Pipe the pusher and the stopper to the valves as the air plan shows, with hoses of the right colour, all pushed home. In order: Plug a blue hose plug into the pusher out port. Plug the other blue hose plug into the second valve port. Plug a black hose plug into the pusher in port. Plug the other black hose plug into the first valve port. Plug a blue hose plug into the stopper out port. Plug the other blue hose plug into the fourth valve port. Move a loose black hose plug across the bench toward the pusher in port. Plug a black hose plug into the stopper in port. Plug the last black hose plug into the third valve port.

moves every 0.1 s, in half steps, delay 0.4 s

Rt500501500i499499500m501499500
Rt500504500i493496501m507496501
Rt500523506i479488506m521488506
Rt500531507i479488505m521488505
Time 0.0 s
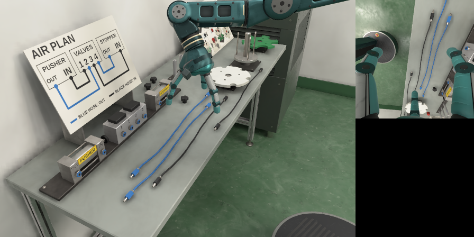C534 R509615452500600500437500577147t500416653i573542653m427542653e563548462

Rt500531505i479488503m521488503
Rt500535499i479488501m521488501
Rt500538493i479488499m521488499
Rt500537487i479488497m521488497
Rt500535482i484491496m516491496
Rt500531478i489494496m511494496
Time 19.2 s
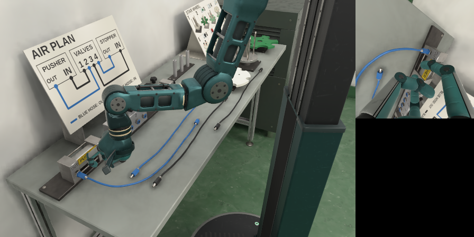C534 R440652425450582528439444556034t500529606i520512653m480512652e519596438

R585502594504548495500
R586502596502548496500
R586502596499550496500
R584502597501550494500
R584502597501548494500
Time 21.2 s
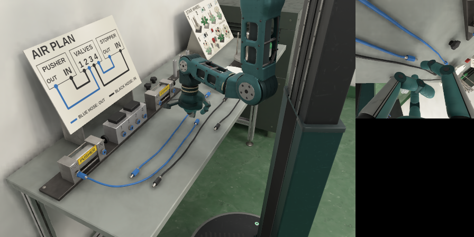C534 R512663503519585549531447579034t500529606i520512653m480512652e550600439

R492548503
R494544502
R497532502
R498522501
hold
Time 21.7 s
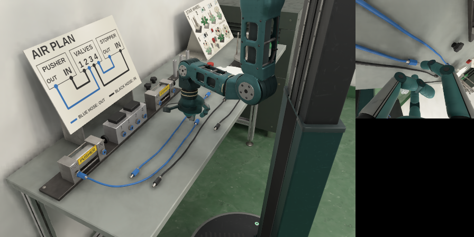C534 R511668503519584550531446579034t500529606i520512653m480512652e549600439

R499504498
hold
hold
Ri495497500m505497500
Ri484491494m515491494
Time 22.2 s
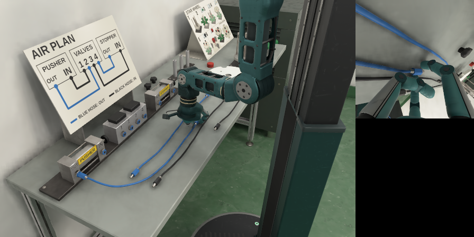C534 R511674503519584550531446579034t500529606i520512653m480512652e548600441

Ri482490490m518490490
Ri482490489m517490489
Ri483490489m517490489
Ri483490488m517490488
Rm517490489
Rt500500499i483490489
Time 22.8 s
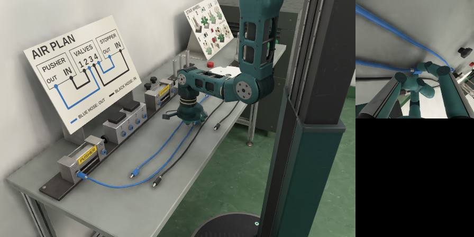C534 R510674503519584550531446579023t500529606i513507651m487508650e548600441

hold
hold
R501484502502500499500
R498464501504498499500
R485440489509482496500
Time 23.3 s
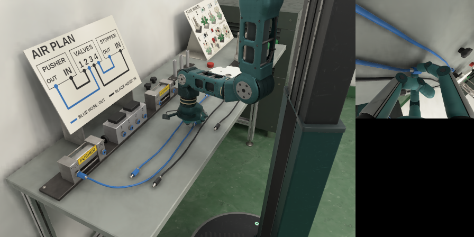C534 R510674503519584550531446579022t500529606i512507650m487507650e548600441

R467426474514464495500
R453428465512448496500
R444442459509440499500
R439466460504436499500
R438484461499434498500
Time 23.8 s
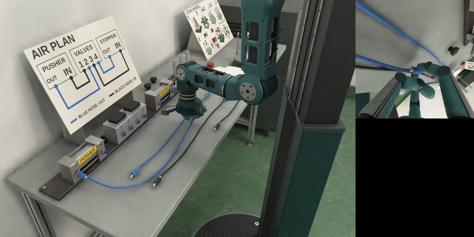C534 R508665502516582555523442578022t500529605i512507650m487507650e550600439

R439496463494436499500
R437498464494436499500
R439500463495434496500
R439500463495434496500
R438500461495436496500
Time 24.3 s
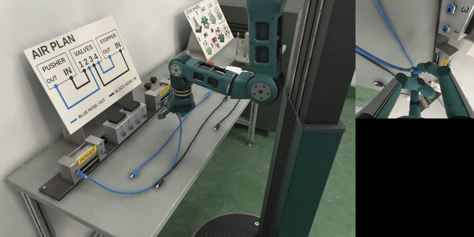C534 R492654492484579559478439576022t500529605i512507650m487507650e556599439

R437502464495438496500
R435510471494440492500
R437522477493446487500
R449534490491466484500
R465542503491486484500
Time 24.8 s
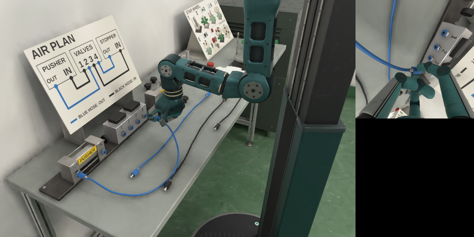C534 R475654481457582537437443553022t500529605i512507650m487507650e550600443

R480536510493496487500
R490524507496500491500
R497510502
hold
hold
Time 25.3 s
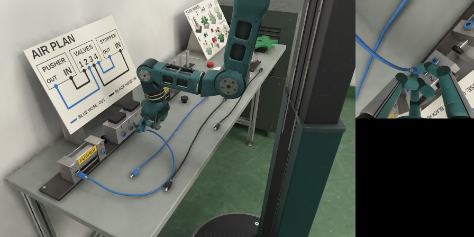C534 R462663478458589517417454533022t500529605i512507650m487507650e534600449

hold
R498502504503512505500
R496502508505524511500
R493502510505524511500
R490500510503516508500
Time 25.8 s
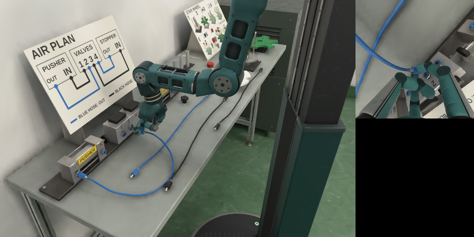C534 R461665478460590516416457534022t500529605i512507650m487507650e530599451

R489500508
R487500507501502502500
R486500508
R487498507
R486496508497500502500
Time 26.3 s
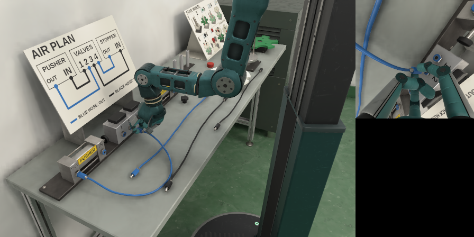C534 R459665481458587525425451544022t500529605i512507650m487507650e532599450

R483496510493500505500
R480496514489500508500
R480496514487500509500
R478494513489500508500
R476494515t500500498
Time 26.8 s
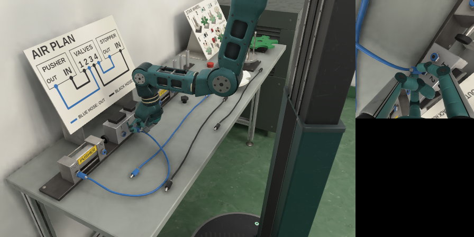C534 R457665482457587524426451545021t500529605i512507650m488507649e529599451

R477494512510500500500
R474496509524500493500t500500499
R475496506531500488500t500500501
R475496506529500489500
R479496508512498499500t500500502
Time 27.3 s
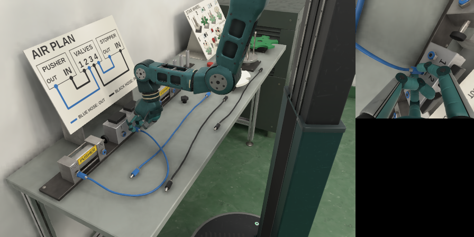C534 R456665483454587517427453549021t500529604i512507650m488507649e528599454

R486494508493498507500
R492496506487500512500
R500500503490500510500
R503500500
R506502498
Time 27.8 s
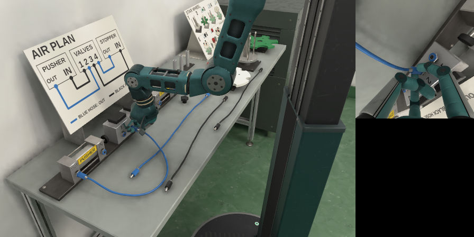C534 R455665483462587531423451541021t500529605i512507650m487507649e525598452

hold
hold
hold
Ri508505499m492505499
Rm492505498
